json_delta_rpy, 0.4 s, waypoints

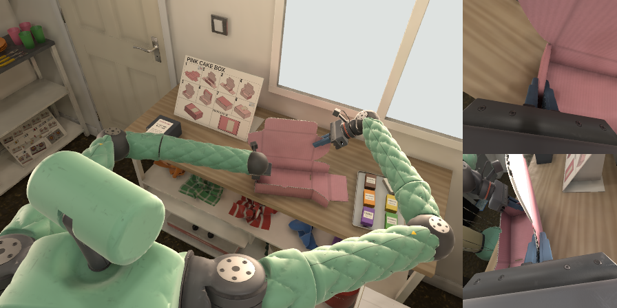R 823 -501 167, 6 77 -63, 100 -8 0, 3. L 763 -276 46, 58 -3 -82, -5 -100 0, 9. Base. Camera -230 -281 1136, 70 8 -71, 10 -99 -1

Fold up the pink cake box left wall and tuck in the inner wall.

{"right": {"position": {"x": 1.9, "y": 9.8, "z": -3.3}, "rotation": {"roll": -0.3, "pitch": 0.6, "yaw": -4.5}, "grip": 0.03}, "left": {"position": {"x": 21.8, "y": 12.3, "z": -1.0}, "rotation": {"roll": 0.1, "pitch": 0.1, "yaw": -4.5}, "grip": 0.06}, "base": {"forward": 0.1, "left": -0.1, "turn_left": 0.0}}
